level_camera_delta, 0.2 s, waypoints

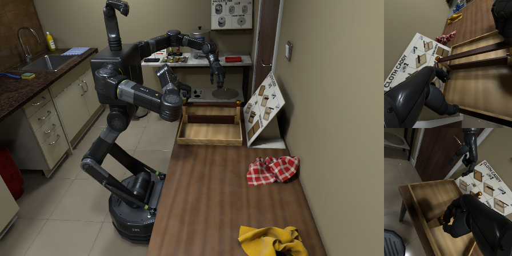R -76 670 1354, 0 100 1, 89 0 45, 11, tips 9 29 124, 19 67 125, 7 43 70, -9 41 63, -21 40 56. L 118 643 1500, 0 100 0, -45 0 89, 69, tips 15 -5 125, 24 -89 125, 6 -89 125, -10 -41 66, -22 -39 60. Base. Camera 833, -2 54 84, 100 4 0

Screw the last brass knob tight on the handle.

R500499500500499500489t509509497i497491498m500500500r500500500l500500500 L500499500t500500500i500500500m500500500r500500499l500500499 B500500499
